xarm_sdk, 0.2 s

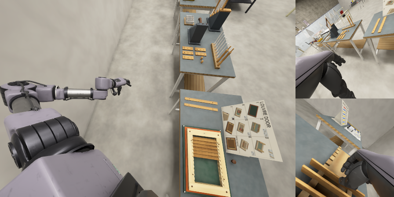R 52 -631 48, -5 -4 -100, -82 -57 7, 14, tips 15 32 125, 22 61 125, 5 61 125, -11 40 66, -27 38 59. L 361 437 260, 0 0 -100, -100 0 0, 96, tips 15 12 123, 26 -105 124, 5 -106 125, -16 -106 122, -40 -102 103. Base. Camera 204 40 954, 30 27 -92, 67 -74 0
right.set_servo_cartesian([52.2, -631.1, 48.1, 176.2, 0.0, -55.0])
right.set_gripper_position(123)
right.move_thumb(15.1, 32.3, 124.7)
right.move_index(21.7, 61.2, 125.4)
right.move_middle(5.0, 61.1, 125.4)
right.move_ring(-11.3, 40.4, 65.6)
right.move_little(-27.1, 37.9, 59.0)
left.set_servo_cartesian([361.3, 437.4, 259.7, -180.0, 0.0, -90.0])
left.set_gripper_position(850)
left.move_thumb(15.0, 12.0, 123.1)
left.move_index(25.9, -105.4, 124.4)
left.move_middle(5.0, -106.2, 125.3)
left.move_ring(-16.1, -106.3, 121.7)
left.move_little(-39.7, -102.0, 103.2)
base.move(0.0, 0.0, 0.0)

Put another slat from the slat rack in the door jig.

right.set_servo_cartesian([53.0, -630.4, 33.1, 176.2, 0.0, -55.0])
right.set_gripper_position(126)
right.move_thumb(15.2, 32.3, 124.7)
right.move_index(21.3, 61.7, 125.4)
right.move_middle(5.0, 61.6, 124.8)
right.move_ring(-11.5, 40.4, 65.7)
right.move_little(-27.2, 38.1, 59.5)
base.move(0.1, 0.0, 0.0)
